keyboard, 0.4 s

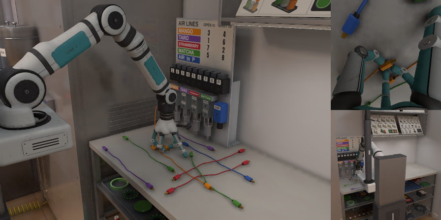R 1 594 1211, -1 100 0, -89 -1 -45, 21, tips 0 -19 132, 111 -36 131, 11 15 133, -11 15 133, -111 -36 131. Base. Camera 594, 0 32 95, 100 0 0

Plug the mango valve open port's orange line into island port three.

> x21 thumb 0 4 -3 middle -3 -4 -2 ring 3 -4 -3 little 1 0 1
